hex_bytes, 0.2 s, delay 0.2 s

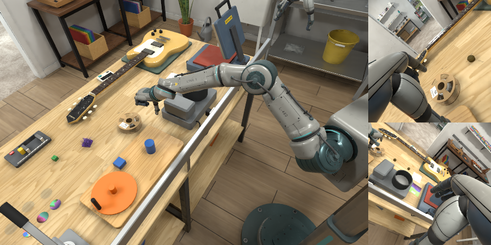R 358 408 807, 0 100 0, -78 0 63, 93, tips 15 -10 122, 21 103 119, 4 105 123, -13 105 119, -28 101 98. L -198 752 764, -18 98 7, 80 19 -57, 65, tips 15 10 122, 15 -103 119, 6 -36 87, -9 -31 78, -18 -32 70. Camera 1782, -3 75 66, 100 4 0

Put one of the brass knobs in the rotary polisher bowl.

8008008008008008000008008008008008008008008008008008008008008008007487AC8658BB7A87754EE800800800800800800800800800800800800800800800
